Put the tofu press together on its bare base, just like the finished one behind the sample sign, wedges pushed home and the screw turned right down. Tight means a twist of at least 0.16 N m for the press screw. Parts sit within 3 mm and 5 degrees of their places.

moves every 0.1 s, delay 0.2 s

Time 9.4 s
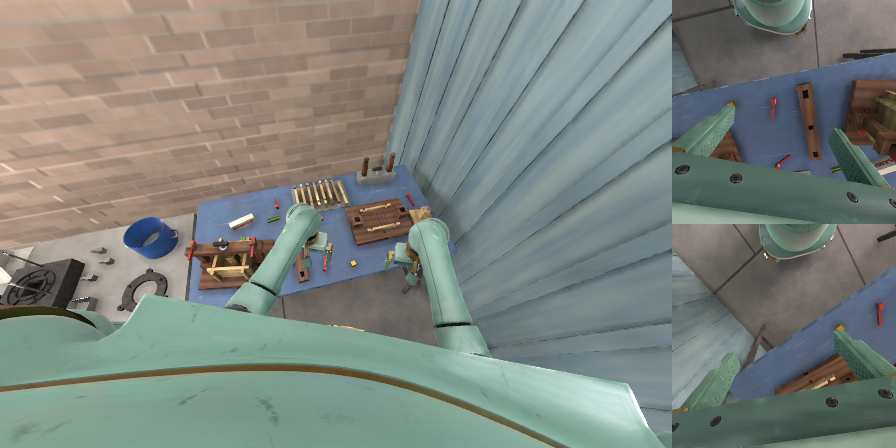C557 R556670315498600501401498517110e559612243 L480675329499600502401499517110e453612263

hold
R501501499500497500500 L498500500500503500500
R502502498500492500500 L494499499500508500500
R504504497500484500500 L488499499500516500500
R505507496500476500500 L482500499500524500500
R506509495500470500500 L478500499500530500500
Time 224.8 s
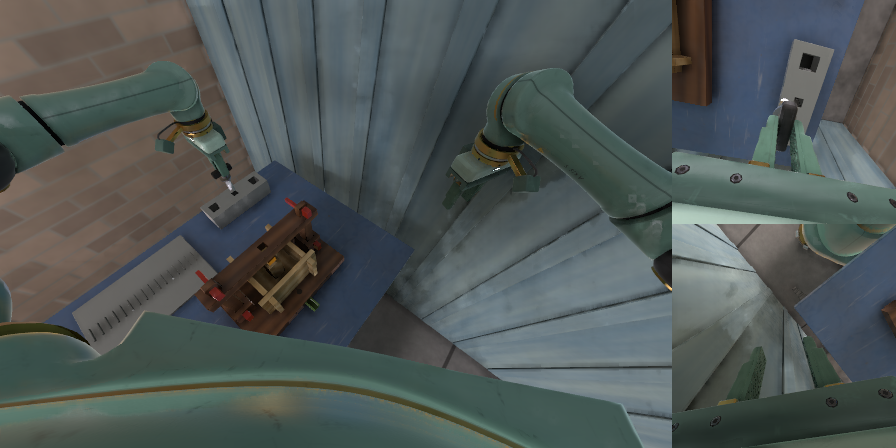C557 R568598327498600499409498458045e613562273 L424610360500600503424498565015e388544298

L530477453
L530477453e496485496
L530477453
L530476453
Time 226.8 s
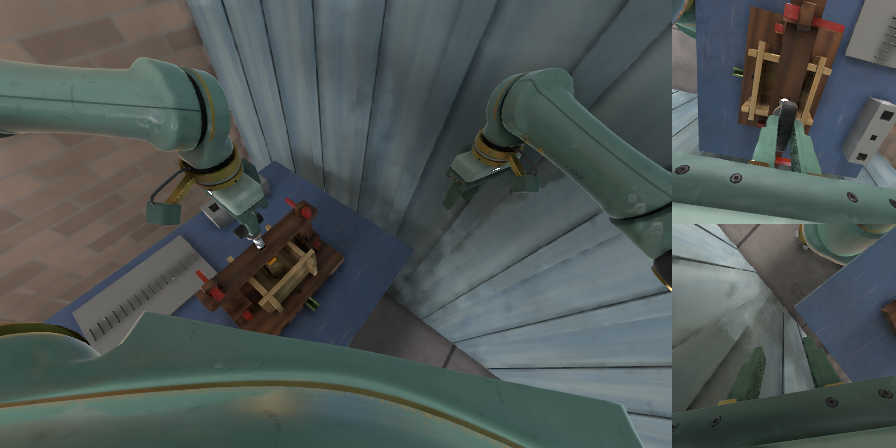C557 R568598327498600499409498458045e613562273 L461589304500600502423499564015e390530300

L500505499
L500505499
L500505500
L500505500
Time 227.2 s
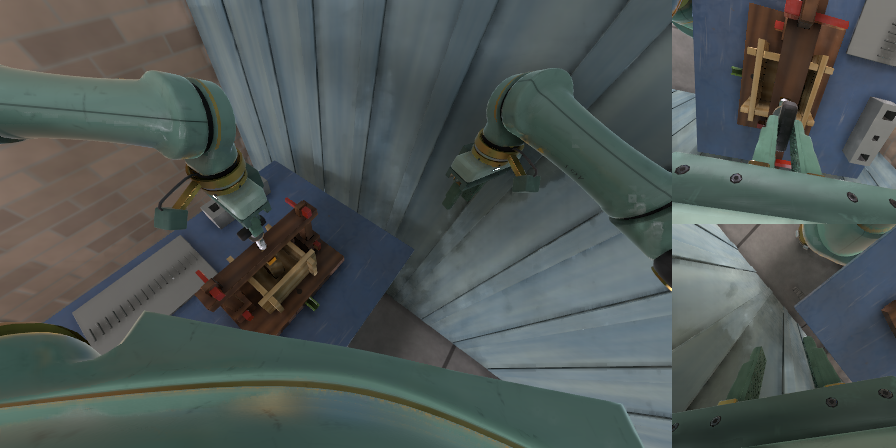C557 R568598327498600499409498458045e613562273 L462591304500600503423498564015e390531301

L500505500
L500505499
L500505499
L500504500
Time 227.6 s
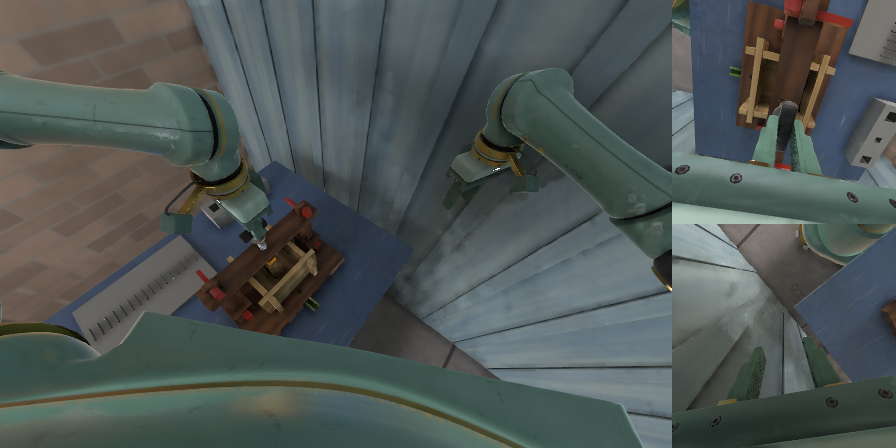C557 R568598327498600499409498458045e613562273 L462594305500600503423498564015e390532301

L500504500
L501505499
L501505499
L500504500
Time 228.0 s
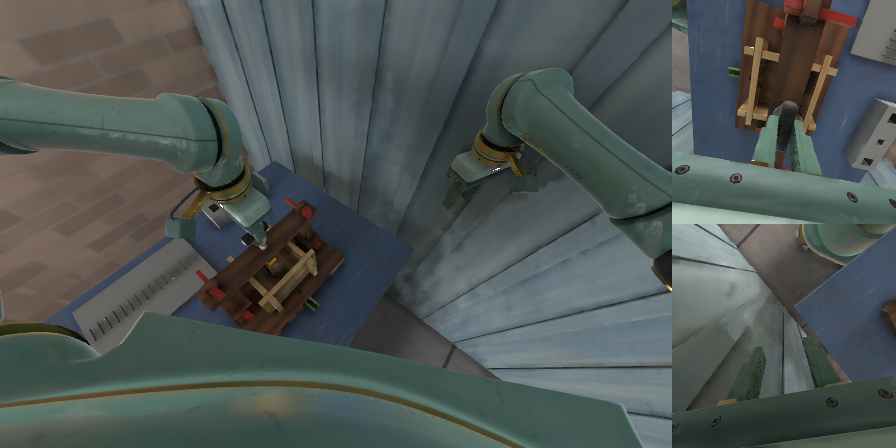C557 R568598327498600499409498458045e613562273 L462596304500600503423498564015e390534301

L500504500
L500505500
L500505500
L500505499
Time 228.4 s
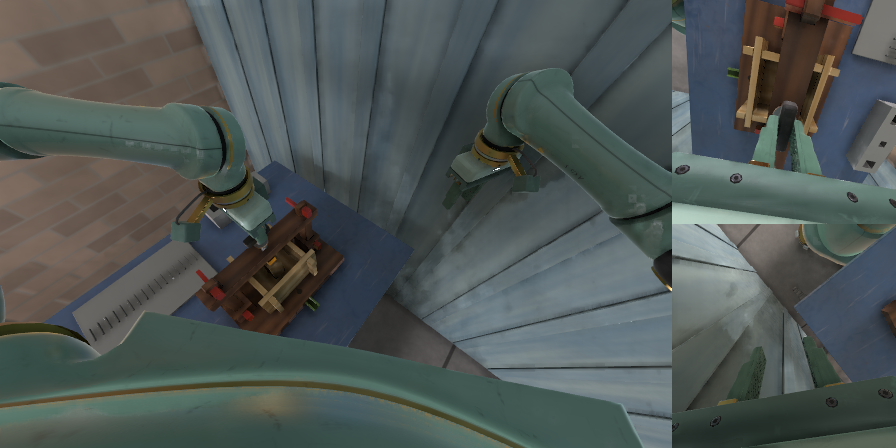C557 R568598327498600499409498458045e613562273 L462599304500600503423498564015e391535301

L500504499
L500499500
hold
hold
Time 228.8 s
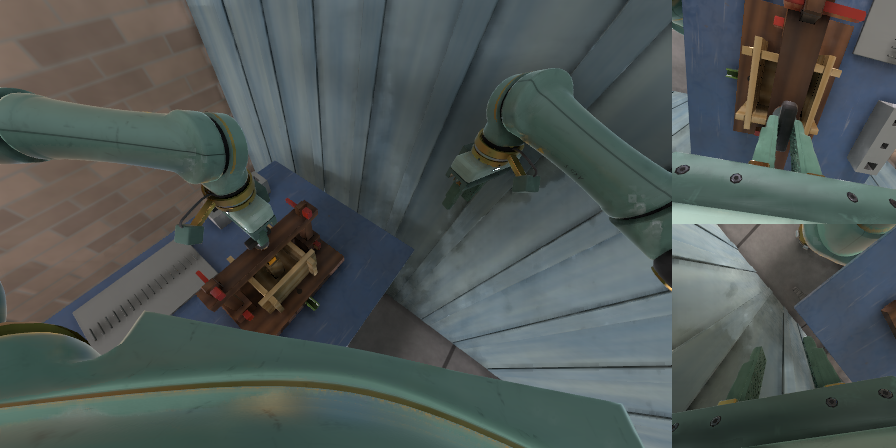C557 R568598327498600499409498458045e613562274 L462600305500600503423498564015e391536302

hold
hold
hold
L499500499500524500500
L499500498500548500500
